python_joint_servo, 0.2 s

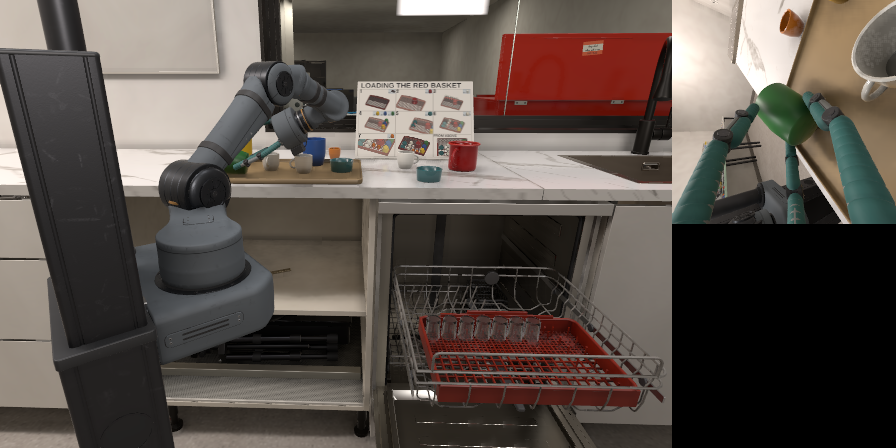R joints -74 55 41 72 1 135 33, 316 457 768, -71 55 -45, 71 55 -44, 76. Torso joints 596. Base. Camera -113 -624 958, 55 77 -33, 81 -58 0
arm.servo_j([-1.286, 0.958, 0.721, 1.248, 0.015, 2.355, 0.572])
arm.gripper.move(0.076)
torso.move(0.596)
base.move(0.000, 0.000, 0.000)

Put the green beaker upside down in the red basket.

arm.servo_j([-1.219, 0.893, 0.687, 1.211, -0.028, 2.441, 0.568])
arm.gripper.move(0.067)
